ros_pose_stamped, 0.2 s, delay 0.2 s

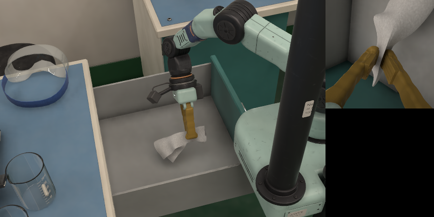R 233 231 88, -54 2 -84, 84 -3 -54, 5. Camera -449 408 889, 70 -11 -71, -23 -97 -7
pose: {position: {x: 0.2332, y: 0.2312, z: 0.0881}, orientation: {x: -0.691, y: -0.666, z: 0.194, w: 0.202}}
gripper: {position: 0.0051}

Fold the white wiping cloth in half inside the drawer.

pose: {position: {x: 0.2088, y: 0.2296, z: 0.0827}, orientation: {x: -0.677, y: -0.652, z: 0.238, w: 0.245}}
gripper: {position: 0.0067}
